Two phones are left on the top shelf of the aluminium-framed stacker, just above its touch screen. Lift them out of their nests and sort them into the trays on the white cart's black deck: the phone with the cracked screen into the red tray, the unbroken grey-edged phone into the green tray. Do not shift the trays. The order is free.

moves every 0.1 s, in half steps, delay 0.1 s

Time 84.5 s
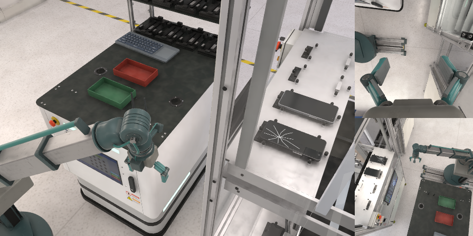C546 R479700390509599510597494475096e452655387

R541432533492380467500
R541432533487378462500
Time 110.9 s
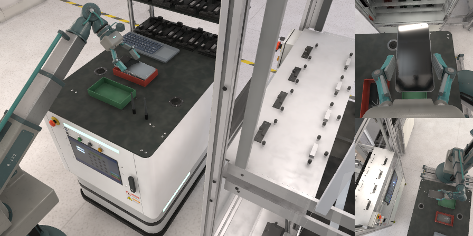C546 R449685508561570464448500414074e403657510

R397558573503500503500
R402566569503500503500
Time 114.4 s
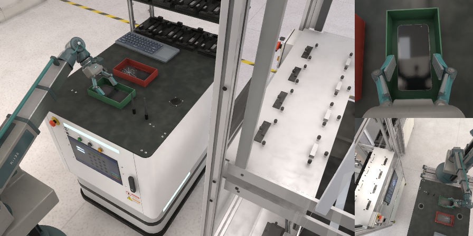C546 R421734528557575466448500415076e380697525

hold
hold
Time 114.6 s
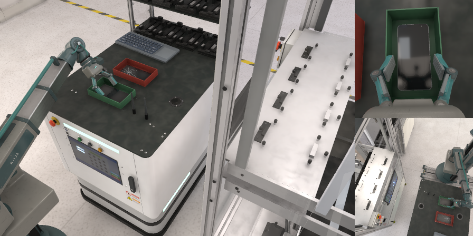C546 R421734528557575466448500415077e380697525

R500488500
R500472500
R500450500
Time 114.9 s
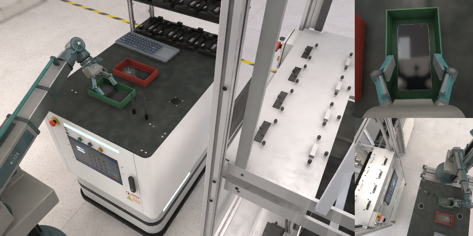C546 R421733528557575466448500415077e380696525

R500430500500500500519
R502404501499498498500
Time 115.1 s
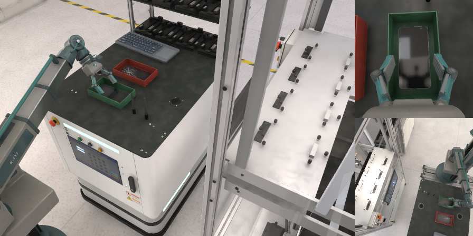C546 R421728528557575466448500415077e380691525

R505386503498498494500
R506376506498496492500
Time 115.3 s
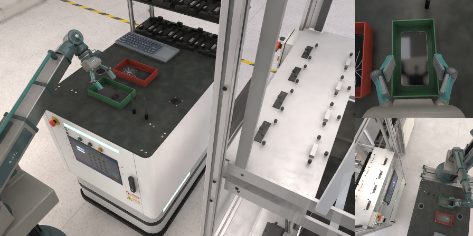C546 R421720528557575466448501414083e380683525

R507382508499496490500
R506406506
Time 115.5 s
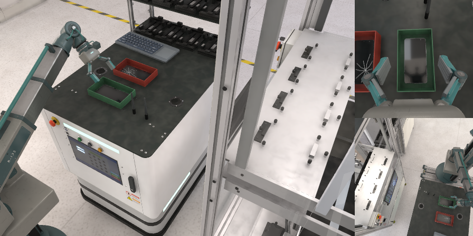C546 R421710529559573466449501414096e380675526

R506434505
R503464503499500496500
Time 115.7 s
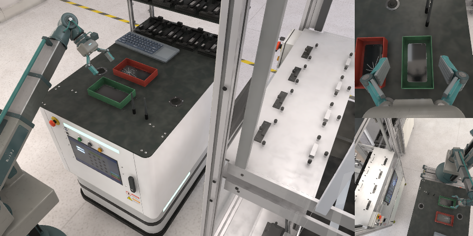C546 R422702529561572467450503413096e380670526

R501484502
hold
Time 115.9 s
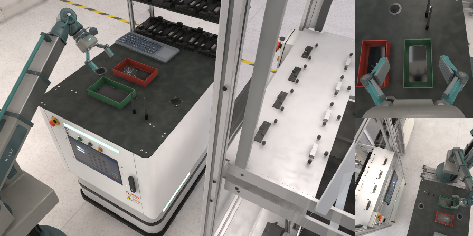C546 R422699529562571467450503413096e380668527

hold
hold
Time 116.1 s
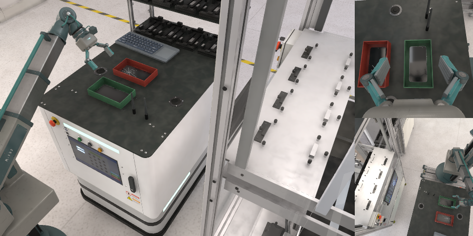C546 R422698529562571467450503413096e379668527

hold
hold
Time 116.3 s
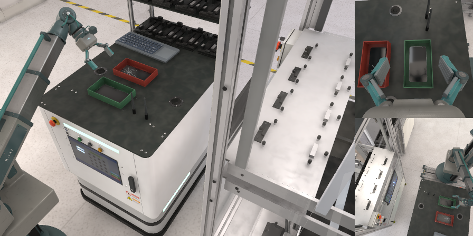C546 R422698529562571467450503413096e379668527

hold
hold
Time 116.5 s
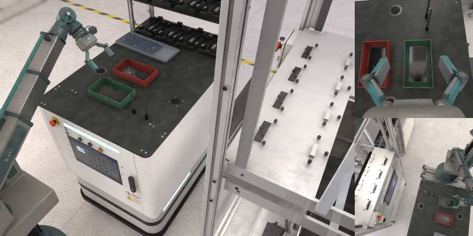C546 R422698529562571467450503413096e379668527

hold
hold
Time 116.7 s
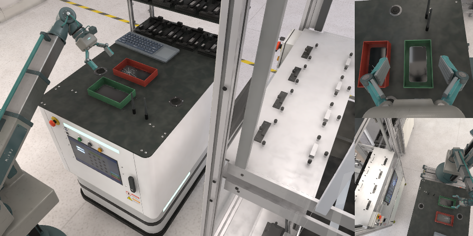C546 R422698529562571467450503413096e379668527

done
